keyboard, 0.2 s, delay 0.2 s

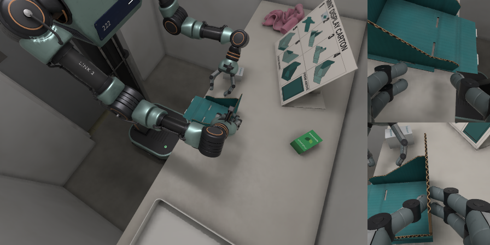R 121 659 343, 38 65 66, 87 0 -50, 0, tips 0 -7 144, 12 7 146, -12 8 146. L 98 738 536, -37 74 -56, -91 -17 38, 54, tips 0 36 145, 12 -35 146, -12 -35 146. Base. Camera 796, -9 89 45, 100 10 0

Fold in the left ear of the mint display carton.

L> d1 f1
